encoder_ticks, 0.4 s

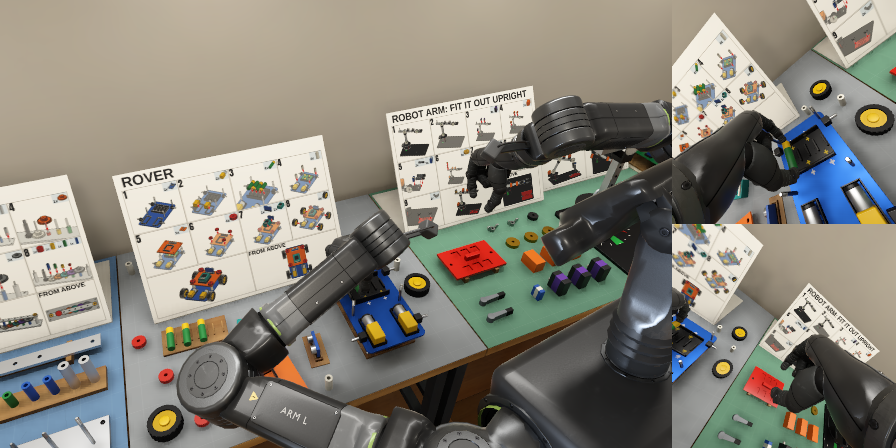R joints 131 42 -81 122 88 -100 85, 424 -130 243, 0 0 -100, 99 -11 0, 18, tips 15 24 124, 15 70 125, 7 43 74, -10 40 66, -21 39 59. L joints 87 37 -64 123 55 -100 67, 480 100 93, 0 0 -100, -99 12 0, 29, tips 15 -17 124, 15 -76 125, 6 -45 62, -10 -43 56, -22 -42 51. Torso joints 180. Base. Camera -50 439 758, 67 -37 -64, -48 -88 0
3537,2522,1122,3431,3051,910,3010,18,15,24,124,15,70,125,7,43,74,-10,40,66,-21,39,59,3037,2466,1325,3446,2670,914,2812,29,15,-17,124,15,-76,125,6,-45,62,-10,-43,56,-22,-42,51,180,0,0,2048

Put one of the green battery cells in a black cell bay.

3537,2522,1122,3431,3051,910,3009,19,15,23,124,15,70,125,6,43,74,-10,40,66,-21,39,60,3026,2471,1319,3448,2658,923,2811,13,16,-27,123,16,-65,123,6,-45,63,-11,-43,56,-22,-42,51,180,0,0,2048
